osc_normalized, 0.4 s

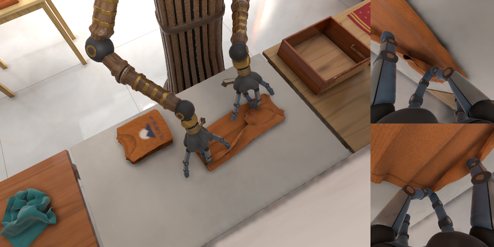R 666 -226 802, 56 13 -82, 80 19 57, 0, tips 0 -16 178, 115 0 177, 0 2 179, -116 0 177. L 496 90 810, 56 13 -82, -80 -19 -57, 0, tips 0 6 179, 124 0 174, 0 -12 181, -116 0 177. Base. Camera 944 -361 1855, -42 9 -90, 35 93 -7

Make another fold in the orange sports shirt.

[0.000, 0.000, 0.000, 0.000, 0.000, 0.000, 0.88, 0.000, -0.165, 0.086, 0.149, 0.000, -0.090, 0.000, 0.328, 0.163, -0.149, 0.000, -0.085, 0.000, 0.000, 0.000, 0.000, 0.000, 0.000, 0.89, 0.000, 0.253, 0.110, 0.096, 0.000, -0.075, 0.001, -0.295, 0.163, -0.147, 0.000, -0.083, 0.000, 0.000, 0.000]
